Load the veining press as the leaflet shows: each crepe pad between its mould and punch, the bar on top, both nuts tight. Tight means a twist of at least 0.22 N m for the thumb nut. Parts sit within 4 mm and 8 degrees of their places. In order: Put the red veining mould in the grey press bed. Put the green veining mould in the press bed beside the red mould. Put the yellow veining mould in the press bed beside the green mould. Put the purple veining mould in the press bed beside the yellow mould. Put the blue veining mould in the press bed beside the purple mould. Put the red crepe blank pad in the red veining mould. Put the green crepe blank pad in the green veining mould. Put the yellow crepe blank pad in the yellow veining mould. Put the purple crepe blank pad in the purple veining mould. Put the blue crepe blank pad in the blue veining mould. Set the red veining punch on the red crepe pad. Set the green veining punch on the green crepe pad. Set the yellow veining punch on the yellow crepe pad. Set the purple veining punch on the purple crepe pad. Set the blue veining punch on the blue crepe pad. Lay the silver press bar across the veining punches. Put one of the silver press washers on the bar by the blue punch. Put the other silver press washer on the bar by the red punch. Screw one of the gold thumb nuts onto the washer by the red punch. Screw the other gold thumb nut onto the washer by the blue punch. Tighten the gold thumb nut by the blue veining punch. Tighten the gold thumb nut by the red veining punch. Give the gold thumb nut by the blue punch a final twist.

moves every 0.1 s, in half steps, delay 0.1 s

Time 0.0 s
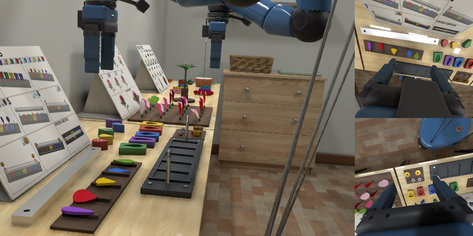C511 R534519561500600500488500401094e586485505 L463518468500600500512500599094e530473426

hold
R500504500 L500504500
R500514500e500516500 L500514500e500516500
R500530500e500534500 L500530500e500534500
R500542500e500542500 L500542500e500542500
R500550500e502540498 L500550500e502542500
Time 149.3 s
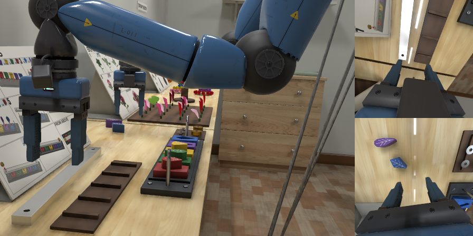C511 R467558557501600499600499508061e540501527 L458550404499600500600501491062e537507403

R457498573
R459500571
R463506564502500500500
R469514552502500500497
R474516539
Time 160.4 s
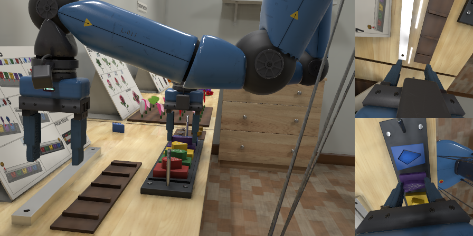C511 R510564504500600500599500488054e589512510 L458550404500600500600500491062e537507403

hold
hold
hold
hold
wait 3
R500492500
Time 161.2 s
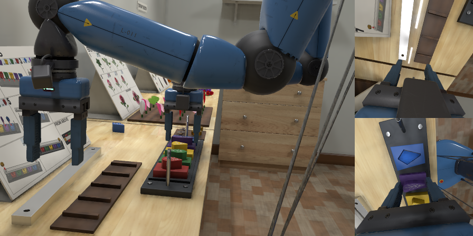C511 R510564504500600500599500488062e589512510 L458550404500600500600500491062e537507403

R498482502
R491474512
R479474525
R462482541500506500500
R449492557500512500500
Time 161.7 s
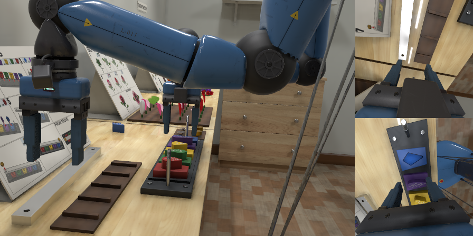C511 R505559509500600500599500486062e584512510 L458550404499600500600501491062e537507403

R449498563500516500500
R451502565500518500503
R453502562502518502500
R454502560502518502500
R452502558500518500500
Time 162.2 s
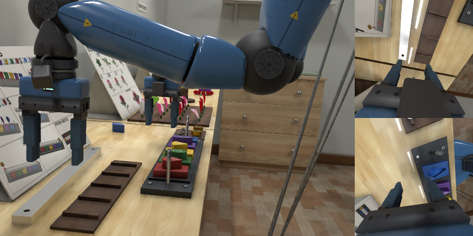C511 R493559525500600500596500472062e569512512 L458550404499600500600500491062e537507403

R450500559500516500496
R448498559502516502500
R448498559502518502500
R448502561500518500500
R451504563500518500500
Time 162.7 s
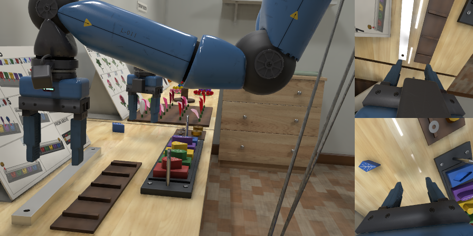C511 R479559542500600500590500456061e553507519 L458550404499600500600500491062e537507403

R448504561502518500500
R446502562502516502500
R448502561500512502500
R452506560500506500503
R462520548
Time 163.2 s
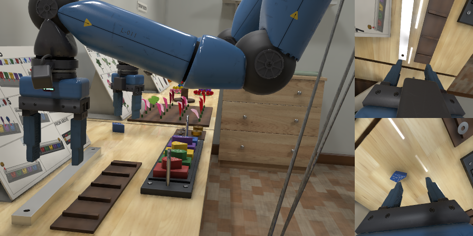C511 R464561559500600500583499444061e536498529 L458550404499600500600500491062e537507403

R476534530
R489536515500500502496
R495530507
R498520500
R500512498
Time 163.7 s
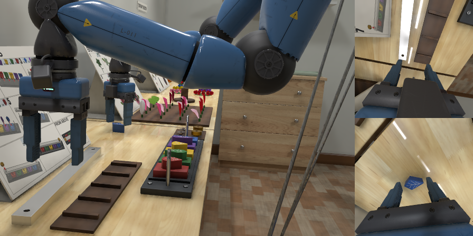C511 R459569565500600499582499443060e530493533 L458550404500600500600500491062e537507403

R500508498
R500508500
hold
R500500500500500500503
R500498500500500500496
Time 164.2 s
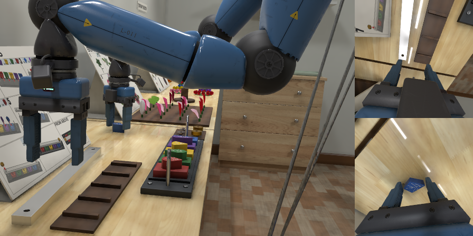C511 R459571565500600500583500444060e530493533 L458550404500600500600500491062e537507403

hold
hold
hold
R500500500500500500496
hold
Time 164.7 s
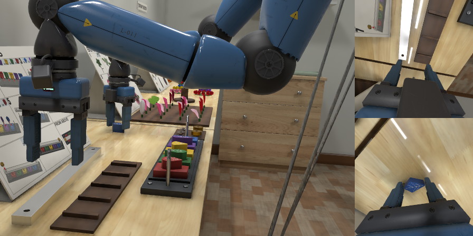C511 R459571565500600500583500444052e530492533 L458550404500600500600500491062e537507403

R500500500500500500496
hold
R500500500500500500496
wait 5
R500492500
R500482500
